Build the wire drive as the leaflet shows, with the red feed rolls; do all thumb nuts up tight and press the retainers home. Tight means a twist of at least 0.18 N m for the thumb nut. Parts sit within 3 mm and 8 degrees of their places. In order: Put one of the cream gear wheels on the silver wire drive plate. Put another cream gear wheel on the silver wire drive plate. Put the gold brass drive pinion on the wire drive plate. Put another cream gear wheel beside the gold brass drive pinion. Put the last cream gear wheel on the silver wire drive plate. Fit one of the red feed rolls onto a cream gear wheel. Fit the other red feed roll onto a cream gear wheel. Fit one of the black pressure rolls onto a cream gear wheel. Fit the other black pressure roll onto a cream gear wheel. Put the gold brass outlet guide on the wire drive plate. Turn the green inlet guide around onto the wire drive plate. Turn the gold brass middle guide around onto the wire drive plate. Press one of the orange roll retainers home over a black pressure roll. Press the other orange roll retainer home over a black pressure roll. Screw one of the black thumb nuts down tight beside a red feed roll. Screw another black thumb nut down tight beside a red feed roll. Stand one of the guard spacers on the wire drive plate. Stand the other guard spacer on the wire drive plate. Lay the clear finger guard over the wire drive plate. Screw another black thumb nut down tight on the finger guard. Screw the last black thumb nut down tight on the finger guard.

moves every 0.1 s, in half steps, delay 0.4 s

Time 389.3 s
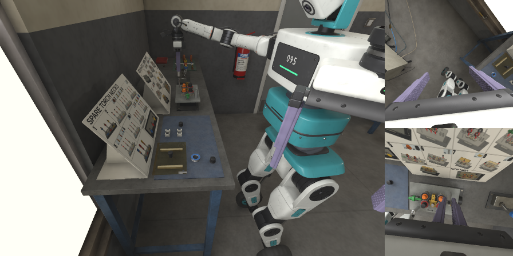C536 R477590529500600501495499600017e549542519 L548559294499600500416499555128e607524259

R499500498
hold
hold
hold
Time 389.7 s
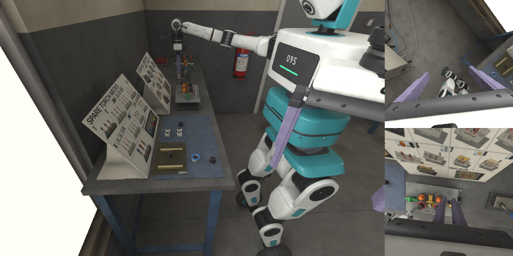C536 R477593530500600501495499600017e550543519 L548559294499600500416499555128e607524259

hold
R500502500
R500504500
hold
R501504502
hold
R502504499
R502504499
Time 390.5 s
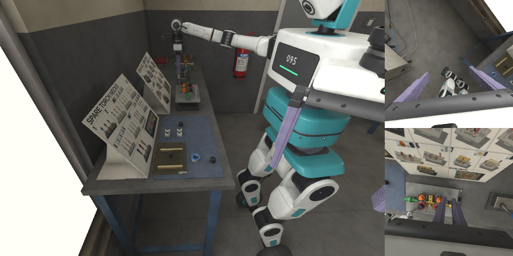C536 R477594530500600501495499600017e550543519 L548559294499600500416499555128e607524259

R500506500
R500506500
hold
hold
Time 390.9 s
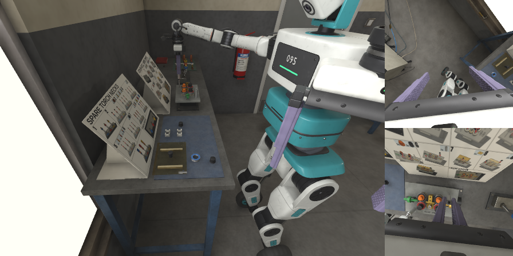C536 R477595530500600501495499600017e550543519 L548559294499600500416499555128e607524259

hold
R500502500
R500504500
R500508500
